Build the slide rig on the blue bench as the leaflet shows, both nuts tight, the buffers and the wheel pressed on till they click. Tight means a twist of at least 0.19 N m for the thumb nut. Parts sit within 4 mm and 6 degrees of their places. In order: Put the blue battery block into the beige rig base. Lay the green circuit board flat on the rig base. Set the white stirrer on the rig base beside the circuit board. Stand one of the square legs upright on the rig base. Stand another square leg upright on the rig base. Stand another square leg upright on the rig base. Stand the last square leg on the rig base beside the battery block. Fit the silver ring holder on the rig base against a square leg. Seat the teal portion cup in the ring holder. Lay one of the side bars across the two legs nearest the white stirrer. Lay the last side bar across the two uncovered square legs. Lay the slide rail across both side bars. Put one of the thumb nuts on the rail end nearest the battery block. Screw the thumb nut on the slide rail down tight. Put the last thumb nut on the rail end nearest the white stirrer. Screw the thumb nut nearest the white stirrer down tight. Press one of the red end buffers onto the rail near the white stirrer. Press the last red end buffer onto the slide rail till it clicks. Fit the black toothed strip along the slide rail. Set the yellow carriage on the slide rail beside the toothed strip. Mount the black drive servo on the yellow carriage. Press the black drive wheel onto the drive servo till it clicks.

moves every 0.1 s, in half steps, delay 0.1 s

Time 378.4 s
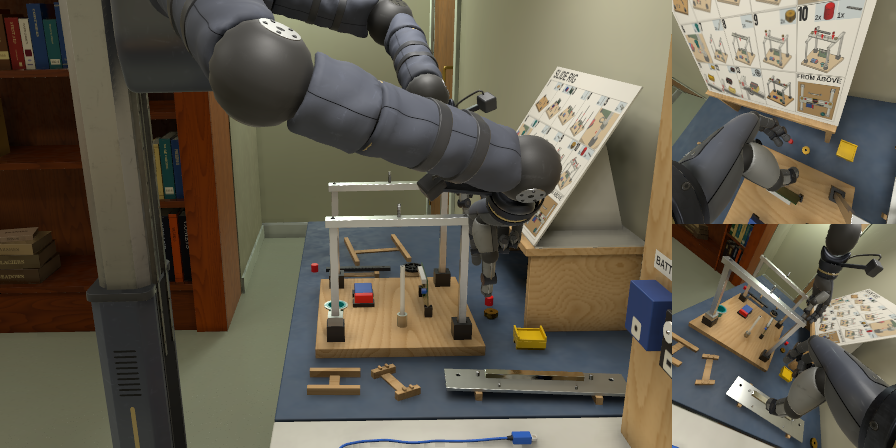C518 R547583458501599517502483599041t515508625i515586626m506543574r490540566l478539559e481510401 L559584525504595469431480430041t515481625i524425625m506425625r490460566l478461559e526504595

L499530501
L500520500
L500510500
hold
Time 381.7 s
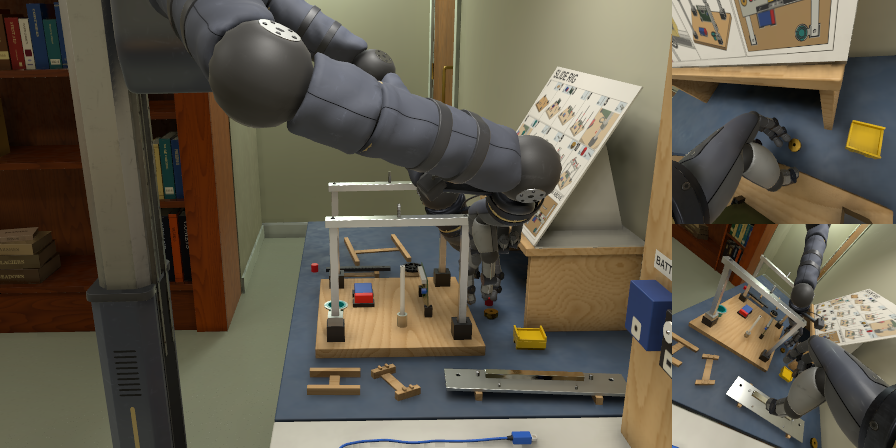C518 R547583458501599517502483599041t515508625i515586626m506543574r490540566l478539559e481510401 L563622525498597476426483435040t515481625i524426625m506426625r490460566l478461559e516526579

L517512500511508500500
L514510500510506501500e488512475
L510506498507504501500e488512483
L506502500506504500500e491508489
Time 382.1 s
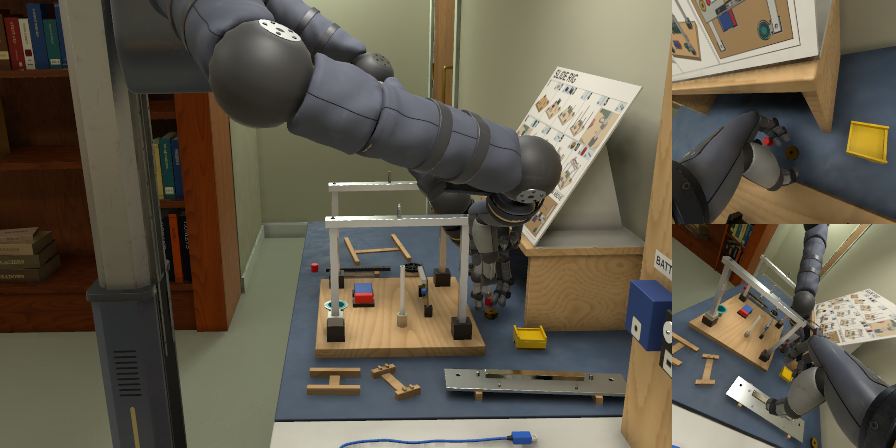C518 R547583458500599517502483599041t515508625i515586626m506543574r490540566l478539559e481510401 L567625525496599484423487438040t515481625i524426625m506426625r490460566l478461559e514528573

hold
hold
hold
L500504500t500499500
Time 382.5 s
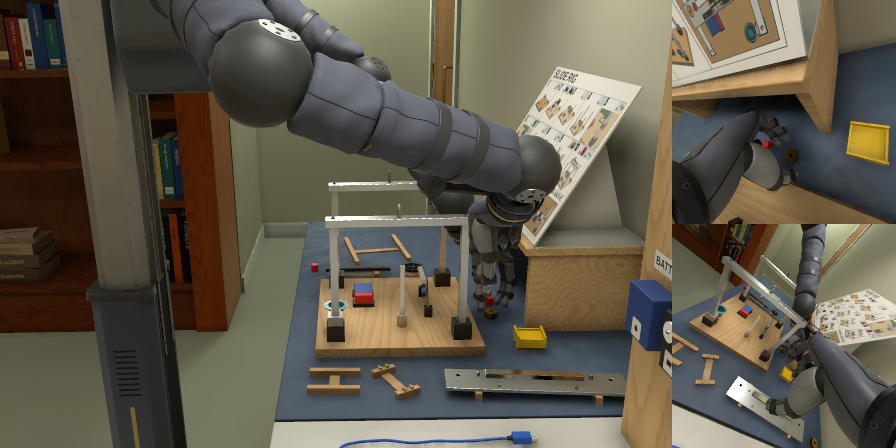C518 R547583458501599517502483599041t515508625i515586626m506543574r490540566l478539559e481510401 L568625525496599486422488439040t515481625i524426625m506426625r490460566l478461559e514529573

L500508500e491512497
L500510500501500499500t500495499i499502500m500502500r500500499e487516496
L500512500t500499500i500502500r500499500e487514490
L500512500500500497500t500495499i500502500e487512490
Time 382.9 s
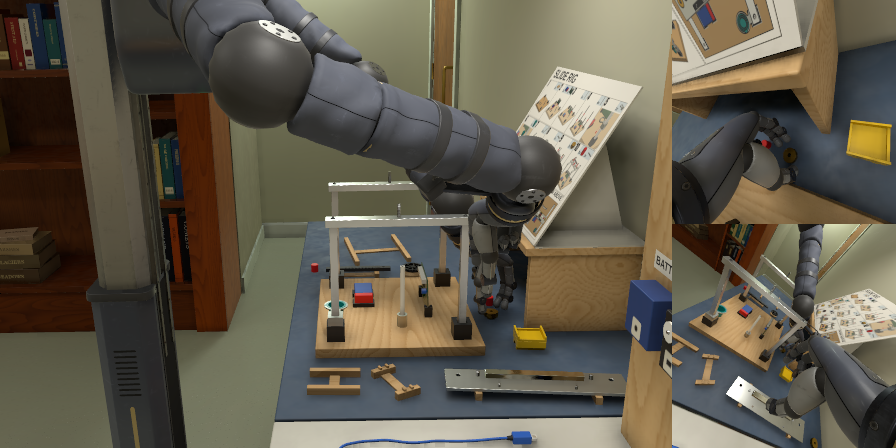C518 R547583458500599517502483599041t515508625i515586626m506543574r490540566l478539559e481510401 L568627525496599487422489439035t515478624i523427625m506427625r490460565l478461559e511531571

L500510503t500501500r500500501e489510495
L500508503501500499500e490510496
L500506503e493510496
hold
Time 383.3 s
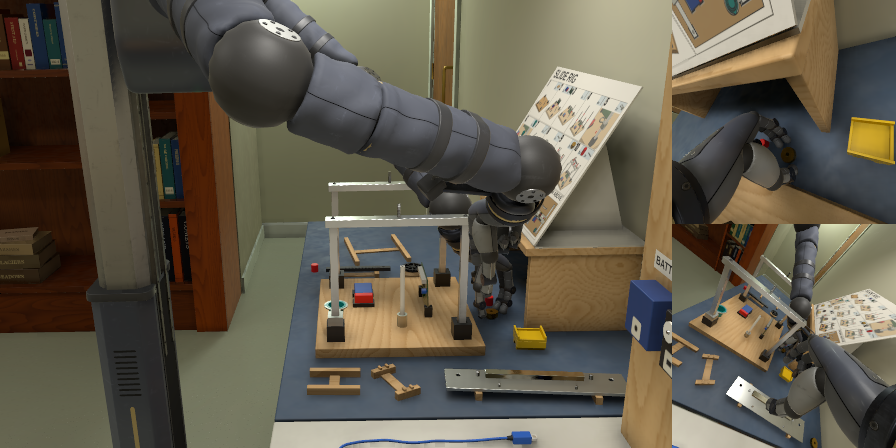C518 R547583458500599517502483599041t515508625i515586626m506543574r490540566l478539559e481510401 L568629525497599487422490439035t515478624i524428625m506428625r490460566l478461559e509534570

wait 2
Lt500496500i500505500m500504500
hold
Lt500496500i500505500m500504500
Lt500497500i500505500m500504500
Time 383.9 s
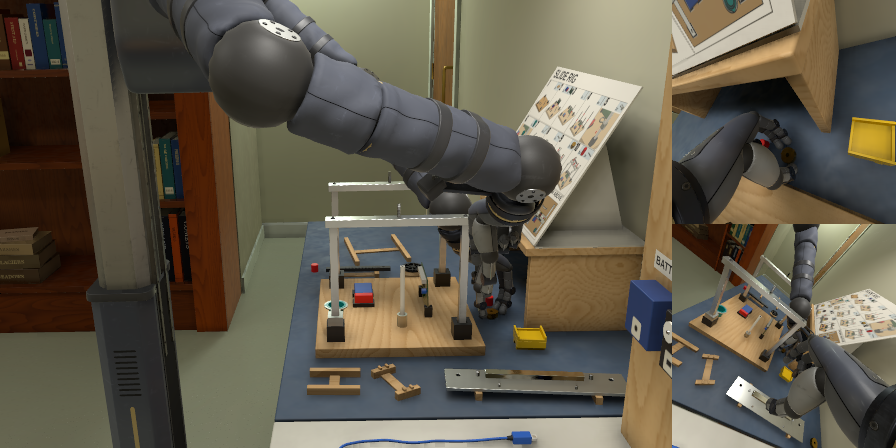C518 R547583458501599517502483599041t515508625i515586626m506543574r490540566l478539559e481510401 L568629526497599487422490439028t515475624i524433625m506431625r490460566l478461559e509534570

Lt500497500i500505500m500504500
Lt500497500i500505500m500504500
Lt500496500i500505500m500504500
Lt500501500i499500500m500504500
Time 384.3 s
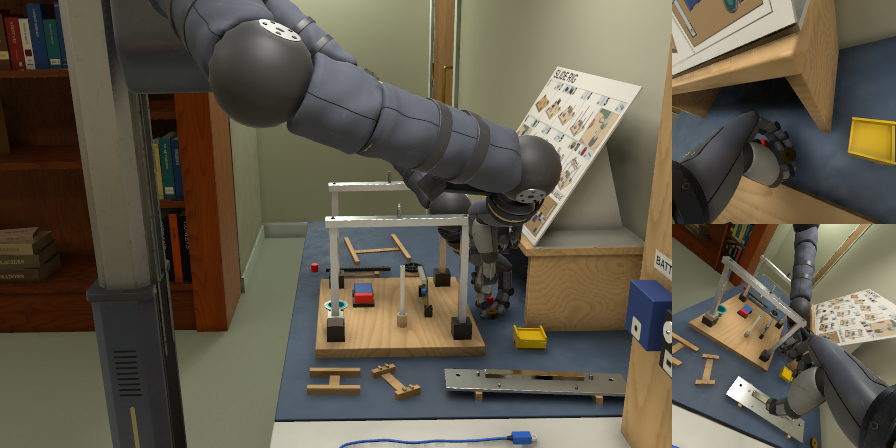C518 R547583458501599517502483599041t515508625i515586626m506543574r490540566l478539559e481510401 L568629526497599487422490439021t515472624i524438626m506436625r490460566l478461559e509534570

Li500499499m500505500
Lt500496499i500503499m500500499
Lt501490498i500506499m500501499r500500498l501500499
Lt500492499i499505500m500500499r500500497l501500497
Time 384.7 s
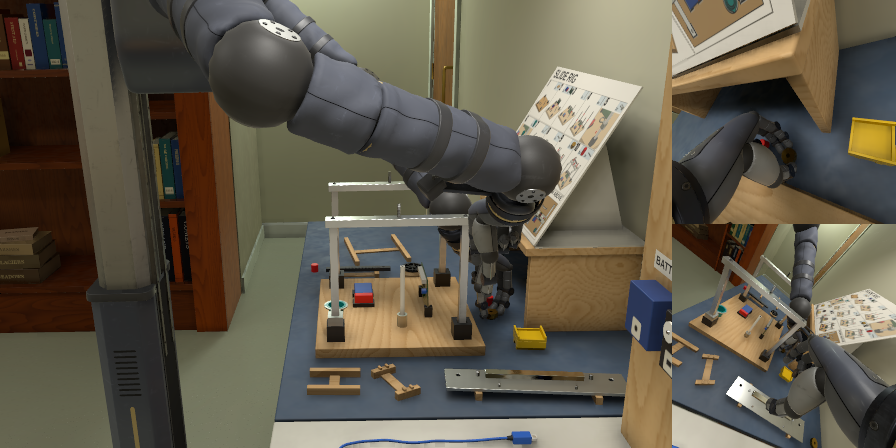C518 R547583458500599517502483599041t515508625i515586626m506543574r490540566l478539559e481510401 L568629526497599487422490439020t515473624i524439625m506438625r490460566l478461559e509534570

Lt501493499i499505499m500502500r500500497
L500496500t501493498m500502499r500500497l500500498
L500486500499500501500t501492498r500500497l500500498
L497478500496498501500r500500497l500500498e503502528
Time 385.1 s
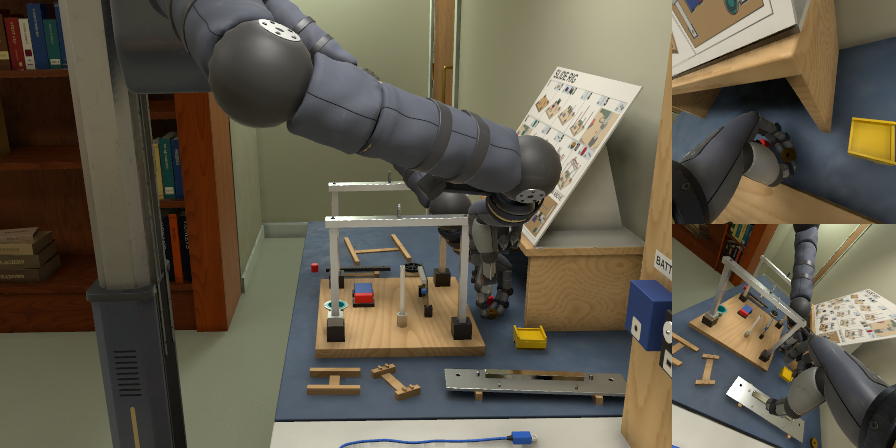C518 R547583458501599517502483599041t515508625i515586626m506543574r490540566l478539559e481510401 L568628525497599487422490439018t515471624i524439626m506438625r490460562l479460556e510533572

L494474503493496502500i499506498r500500497l500499498e503504540
L487476502490494502500r500499497l500499498
L483480500487492499500l500499498
L480486500484490499500t502492498m500503499r500499498l500499498
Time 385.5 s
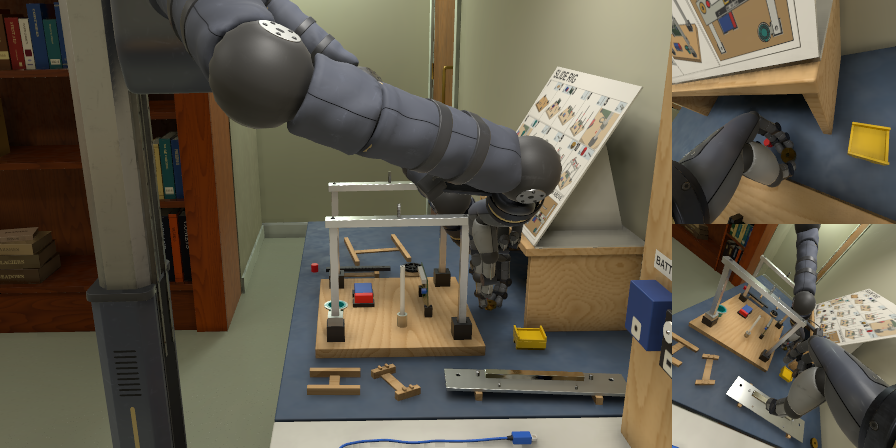C518 R547583458500599517502483599041t515508625i515586626m506543574r490540566l478539559e481510401 L566623525497598481424486437018t514471624i524439626m506438625r490459559l479459553e510534580

L477488500484490499500
L479484502487490499500t502491498r500499499l500499499
L479480502489490497500r499499499
L483474500491494497500i498506498l500500499
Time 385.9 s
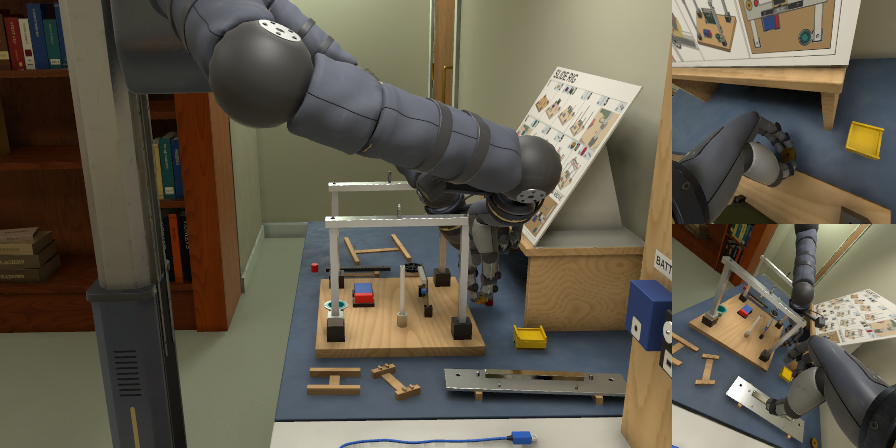C518 R547583458500599517502483599041t515508625i515586626m506543574r490540566l478539559e481510401 L562619525501596471429480433018t515471624i524439626m506438625r490458557l478458552e509535588

L487468499496496499500i498507498r500499499
L492462500
L492460500500498500500t502490498
L493458502501498499500e510484515
